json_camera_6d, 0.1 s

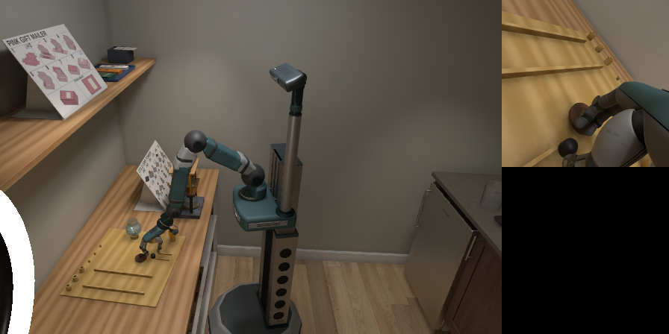R -470 404 1773, -5 88 47, -94 11 -31, 35, tips 15 22 124, 24 72 126, 7 73 126. Base. Camera 1252, 4 -88 -47
{"arm": {"position": [-0.470, 0.404, 1.773], "rotation": [0.325, 0.456, -0.829, -0.945, 0.114, -0.307], "gripper": 0.035, "thumb": [0.015, 0.022, 0.124], "index": [0.024, 0.072, 0.126], "middle": [0.007, 0.073, 0.126]}, "base": [0.000, 0.000, 0.000]}

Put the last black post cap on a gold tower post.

{"arm": {"position": [-0.470, 0.417, 1.781], "rotation": [0.317, 0.458, -0.831, -0.947, 0.109, -0.302], "gripper": 0.036, "thumb": [0.015, 0.022, 0.124], "index": [0.024, 0.072, 0.126], "middle": [0.007, 0.073, 0.126]}, "base": [0.000, 0.000, 0.000]}
